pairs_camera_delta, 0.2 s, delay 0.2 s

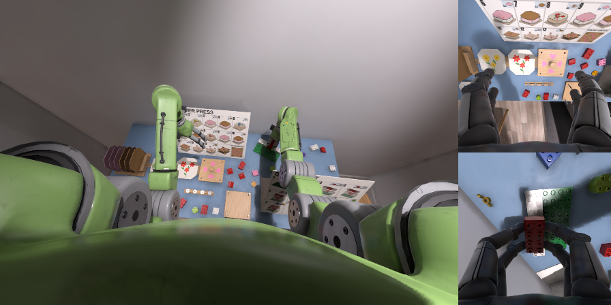R 271 -64 930, 0 42 91, -57 74 -34, 27, tips 18 -21 146, 18 22 146, -18 21 146, -18 -22 146. L -185 -50 681, 0 42 91, 99 10 -4, 126, tips 18 74 147, 18 -74 147, -18 -74 147, -18 74 147. Base. Camera 1671, 0 -42 -91

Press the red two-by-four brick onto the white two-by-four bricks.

R: position x=-6 y=+6 z=+16 rotation rx=+0.1 ry=-1.5 rz=-3.0 grip=-15 thumb thumb_x=+0 thumb_y=+8 thumb_z=-3 index index_x=+0 index_y=-13 index_z=-5 middle middle_x=+0 middle_y=-11 middle_z=-4 ring ring_x=+0 ring_y=+11 ring_z=-4 | L: position x=+1 y=+0 z=-1 rotation rx=+0.1 ry=+0.0 rz=+0.0 | base forward=+0 left=+0 turn_left=+0.0
